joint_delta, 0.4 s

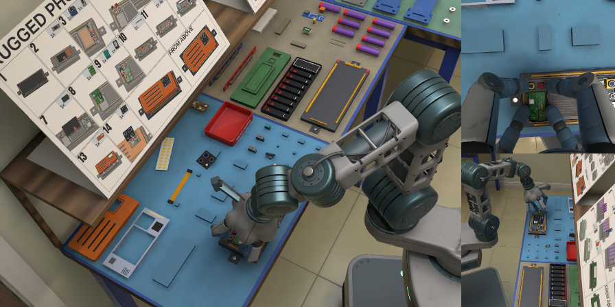R joints 14 -46 -8 124 28 50 172, 542 35 47, 30 -16 -94, -92 -31 -25, 41, tips 0 -30 158, 30 0 157, 0 29 156, -31 0 158. Torso joints 428. Base. Camera 435 551 1061, 12 -58 -81, -99 -10 -8

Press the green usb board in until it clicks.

R499500497497504506495513t500497500i503500500m500514504r498500500 B500500500
